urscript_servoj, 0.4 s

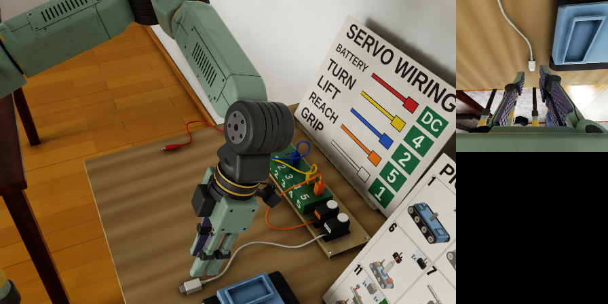R joints 23 106 97 103 56 81 -83, 296 -434 79, -28 21 -94, -61 -79 1, 28. Torso joints 616. Base. Camera -51 -705 678, 63 41 -66, 54 -84 0
servoj([0.4041, 1.8434, 1.6995, 1.7926, 0.9736, 1.4186, -1.4420])
rq_move(196)
set_torso([0.616])
set_base([0.000, 0.000, 0.0000])

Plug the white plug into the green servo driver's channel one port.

servoj([0.4196, 1.8179, 1.7292, 1.7859, 0.9848, 1.3976, -1.4566])
set_base([0.000, 0.000, 0.0001])
